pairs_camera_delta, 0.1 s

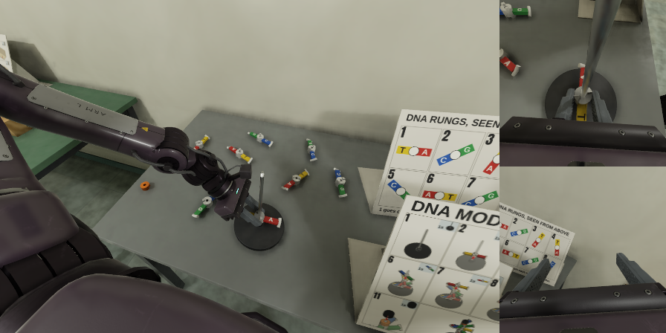R 799 83 143, 8 -58 81, 90 -31 -31, 110. L 22 134 540, 65 63 42, -26 71 -66, 27. Base. Head 26 47. Camera 540, 0 -68 -73

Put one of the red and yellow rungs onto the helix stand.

R: position x=+0 y=+0 z=+0 rotation rx=+0.1 ry=+0.1 rz=+0.0 | L: position x=-1 y=+0 z=-1 rotation rx=+0.0 ry=+0.0 rz=+0.0 grip=+33 | head pan=-0.1 tilt=+0.0
